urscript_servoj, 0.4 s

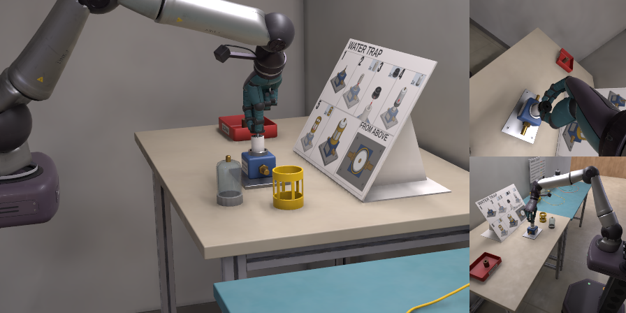R joints 34 42 37 73 13 73 -97, 579 2 119, 0 0 -100, 3 100 0, 19, tips 14 28 124, 23 61 125, 6 65 125, -10 43 56, -22 42 51. Torso joints 597. Base. Camera 137 -1566 494, 23 94 -26, 97 -25 -3
servoj([0.5963, 0.7384, 0.6537, 1.2771, 0.2346, 1.2775, -1.6872])
rq_move(203)
set_thumb([0.014, 0.028, 0.124])
set_index([0.023, 0.061, 0.125])
set_middle([0.006, 0.065, 0.125])
set_ring([-0.010, 0.043, 0.056])
set_little([-0.022, 0.042, 0.051])
set_torso([0.597])
set_base([0.000, 0.000, 0.0000])

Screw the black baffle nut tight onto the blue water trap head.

servoj([0.6199, 0.6569, 0.6246, 1.3935, 0.3012, 1.0979, -1.5432])
rq_move(242)
set_thumb([0.017, 0.050, 0.117])
set_index([0.021, 0.049, 0.121])
set_middle([0.006, 0.051, 0.119])
